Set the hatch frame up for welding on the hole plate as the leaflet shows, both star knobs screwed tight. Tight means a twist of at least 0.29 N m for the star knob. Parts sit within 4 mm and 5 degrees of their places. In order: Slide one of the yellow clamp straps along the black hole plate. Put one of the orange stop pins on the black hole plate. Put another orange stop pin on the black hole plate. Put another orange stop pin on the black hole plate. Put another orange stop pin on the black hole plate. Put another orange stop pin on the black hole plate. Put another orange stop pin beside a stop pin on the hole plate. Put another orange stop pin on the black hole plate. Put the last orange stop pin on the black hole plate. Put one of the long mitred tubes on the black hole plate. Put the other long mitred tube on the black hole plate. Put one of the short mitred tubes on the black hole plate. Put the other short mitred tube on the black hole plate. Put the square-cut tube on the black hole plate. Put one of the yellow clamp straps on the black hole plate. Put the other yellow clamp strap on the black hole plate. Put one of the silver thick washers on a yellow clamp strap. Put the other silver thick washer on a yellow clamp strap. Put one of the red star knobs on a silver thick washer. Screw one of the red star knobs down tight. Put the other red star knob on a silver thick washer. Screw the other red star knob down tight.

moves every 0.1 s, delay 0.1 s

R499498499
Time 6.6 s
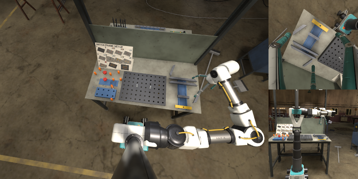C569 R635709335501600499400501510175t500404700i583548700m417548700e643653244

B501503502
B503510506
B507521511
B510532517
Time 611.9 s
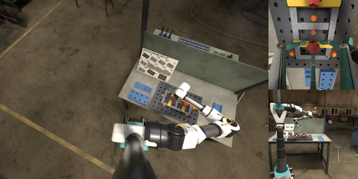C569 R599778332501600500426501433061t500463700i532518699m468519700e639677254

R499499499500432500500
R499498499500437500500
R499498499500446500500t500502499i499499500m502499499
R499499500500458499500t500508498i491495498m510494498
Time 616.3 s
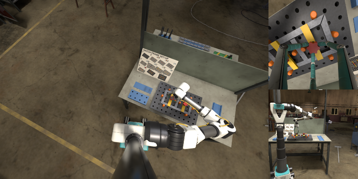C569 R600779332500600499501501600039t500474698i522513698m477512698e637683252

R498499500501562500500
R498499500501562500500
R498499500500562500500
R498499500500562500500
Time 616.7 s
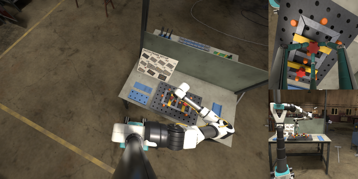C569 R600779332500600500565500576039t500475698i522514698m477512699e637685251

R498499500501562500500i478489493m523489492
R498499500501561500500
R498499500501558500500
R498499500501553500500
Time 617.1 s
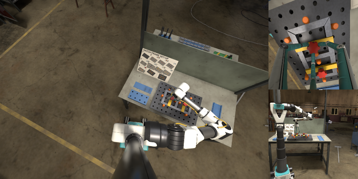C569 R599780331500600501598500517039t500475698i523514698m477513698e636688250

R499499500500543500500
R499500500500532500500
R499500500500520500500
hold
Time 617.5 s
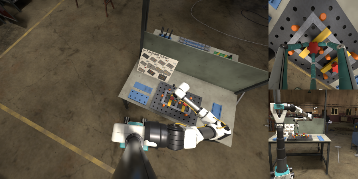C569 R599780331500600501597500476039t500475698i523514698m478513698e635690250

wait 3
Rt500510498i484492495m517492495
Rt500503499i495498499m505498499
Rt500499500i501500500m499500500
Rt500499500i501501500m499501500
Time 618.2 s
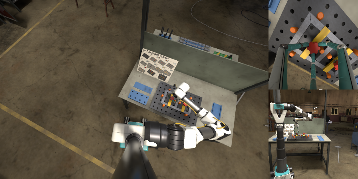C569 R600780331500600501596500473041t500474698i524514698m476514699e635690250

Rt500498500i501501500m499501500
Rt500498500i502501500m499501500
Rt500493500i505503500m494503500
Rt500492501i507503501m493504501
Rt500493502
Rt500496501
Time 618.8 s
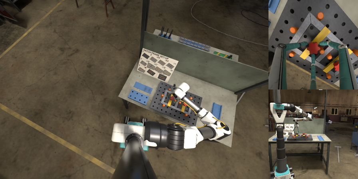C569 R600780331500600501596500473057t500466698i530518699m469518699e635690249

R499498499500498500500
R499497499500491500500t500499500
R500497498500482500500
R500497499500469500500
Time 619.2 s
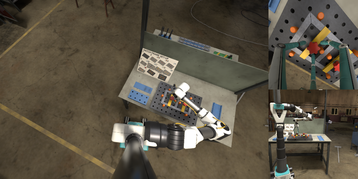C569 R600780331500600501597500476060t500463699i531518699m468518700e635690249

R500498499500458500500
R500498499500446500500
R499499499500438500500
R499499499500432500500
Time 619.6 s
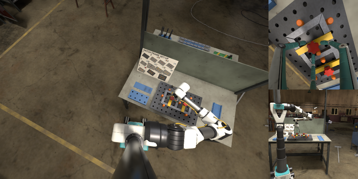C569 R600779331500600501597500526061t500463699i531518699m468519700e636687250

R498499500500430500500
R498499500500430500500
R498499499500430500500
R499498499500430499500
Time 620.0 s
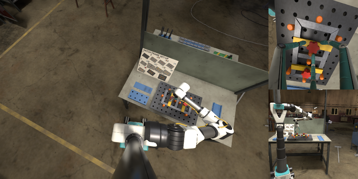C569 R600779332499600500550500586061t500463699i531518699m468519700e637685251

R499498499500430499500
R499499500500430499500
R499499500500430500500
R499499500500429500500
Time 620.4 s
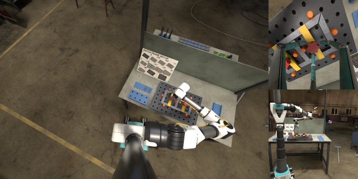C569 R600779332500600500474500597061t500463699i531518699m468519700e637683252

R498498500500429500500
R498499499499429499500
R498498499500430499500
R499499498500430499500
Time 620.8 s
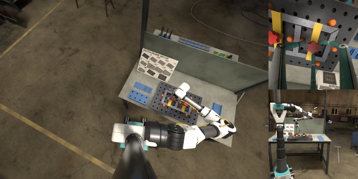C569 R600779333500600500418500557061t500463699i531518699m468519700e638682252

R499499498500430500500
R499499499500430500500
R499499499500430499500
R498498500500430499500
